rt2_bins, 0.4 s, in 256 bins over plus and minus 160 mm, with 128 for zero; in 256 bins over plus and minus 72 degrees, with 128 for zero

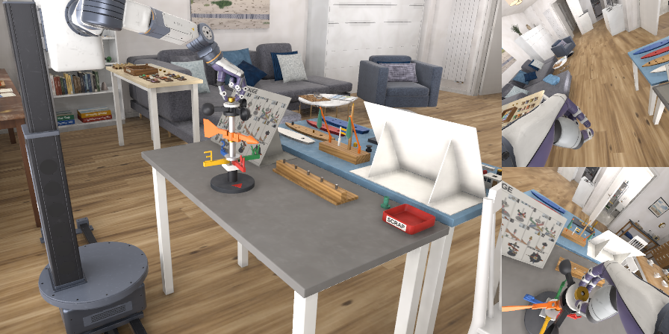R 439 -471 319, 1 3 -100, 97 -24 1, 21, tips 16 29 124, 24 66 125, 6 64 125, -10 43 56, -22 42 50. L 419 402 513, 5 -13 -99, -94 -35 0, 0, tips 15 -38 125, 16 -56 126, 6 -44 74, -10 -40 66, -22 -39 59. Base. Camera -224 -1683 598, 49 80 -36, 85 -52 0

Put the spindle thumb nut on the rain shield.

0 128 128 128 128 127 110 239 127 128 128 128 128 128 128 128 128 128 128 128 128 128 128 128 128 128 128 128 128 254 128 128 128 128 128 128 128 128 128 128 128 128 128 128 128 128 128 128
